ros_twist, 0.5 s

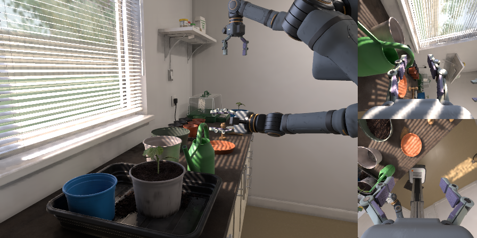R 624 14 497, 0 0 -100, 0 -100 0, 106. L 381 287 238, 92 40 -7, 14 -16 98, 52. Camera -396 807 425, 89 -42 -19, -43 -90 -1

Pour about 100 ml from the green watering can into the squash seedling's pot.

right_twist: {linear: {x: 0.000, y: 0.001, z: 0.000}, angular: {x: 0.00, y: 0.00, z: 0.00}}
right_gripper: {position: 0.106}
left_twist: {linear: {x: -0.001, y: -0.004, z: -0.023}, angular: {x: 0.00, y: 0.00, z: -0.01}}
left_gripper: {position: 0.052}
